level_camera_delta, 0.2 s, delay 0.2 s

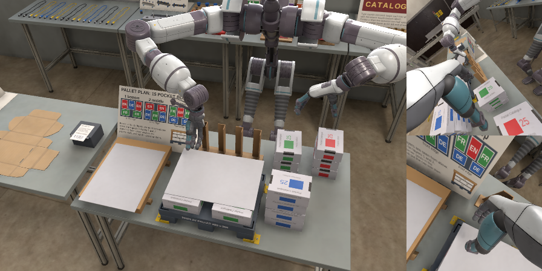R -109 1147 1198, -20 77 -60, 26 63 73, 65, tips 21 15 153, 30 100 154, 6 101 155. L 423 952 1171, -1 100 0, 96 1 -28, 119, tips 21 14 152, 30 -129 154, 6 -130 155. Base. Camera 2035, -3 67 74, 100 5 0

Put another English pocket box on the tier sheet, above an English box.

R536486495528538485525t500487500i500513500m500512500 L500500500500500500500t500500500i500500500m500500500 B500500500
